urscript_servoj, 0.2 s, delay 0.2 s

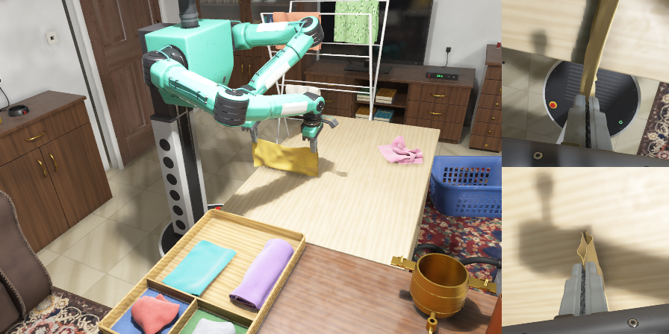R joints 83 20 -101 90 -94 68 -111, 590 -7 918, 0 15 -99, 1 -99 -15, 2. L joints 98 1 -121 121 85 -67 120, 327 -13 918, 0 15 -99, 2 -99 -15, 2. Torso joints 709. Base. Camera 1076 -1330 1668, -44 74 -51, 88 47 -7
servoj([1.4448, 0.3535, -1.7697, 1.5649, -1.6456, 1.1868, -1.9316]) # right
rq_move(250) # right
servoj([1.7114, 0.0152, -2.1095, 2.1175, 1.4859, -1.1769, 2.0880]) # left
rq_move(250) # left
set_torso([0.709])
set_base([0.000, 0.000, 0.0000])

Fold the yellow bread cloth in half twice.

servoj([1.3653, 0.4617, -1.7531, 1.5885, -1.6575, 1.0601, -2.0283]) # right
rq_move(254) # right
servoj([1.6440, -0.1256, -2.1344, 1.9578, 1.5443, -1.2466, 2.0679]) # left
rq_move(253) # left
set_base([0.000, 0.000, -0.0001])
